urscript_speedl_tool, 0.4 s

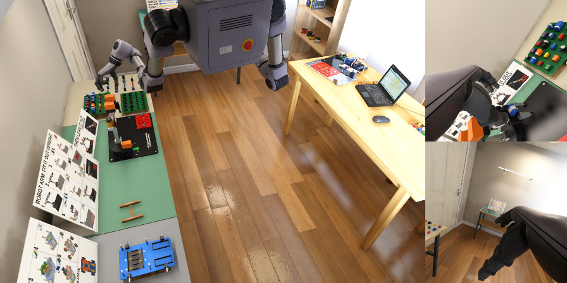R 81 700 1608, -43 86 27, -20 -38 90, 96, tips 15 -12 123, 26 105 124, 5 106 125, -16 106 122, -40 102 103. L -548 861 1319, 7 93 -36, 99 -2 15, 56, tips 15 -12 124, 24 -83 126, 5 -83 125, -11 -40 66, -27 -37 59. Base. Camera 1947, 0 69 73, 100 0 0

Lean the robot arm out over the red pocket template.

speedl(in_tool([0.000, 0.000, 0.000, 0.00, 0.00, 0.00]), a=5) # right
rq_move(0) # right
set_thumb([0.000, 0.000, 0.000]) # right
set_index([0.000, 0.000, 0.000]) # right
set_middle([0.000, 0.000, 0.000]) # right
set_ring([0.000, 0.000, 0.000]) # right
set_little([0.000, 0.000, 0.000]) # right
speedl(in_tool([-0.075, 0.022, 0.067, 0.00, 0.07, -0.15]), a=5) # left
rq_move(107) # left
set_thumb([0.000, 0.000, 0.000]) # left
set_index([0.000, 0.000, 0.000]) # left
set_middle([0.000, 0.000, 0.000]) # left
set_ring([0.000, 0.000, 0.000]) # left
set_little([0.000, 0.000, 0.000]) # left
set_base([0.000, 0.000, 0.000])
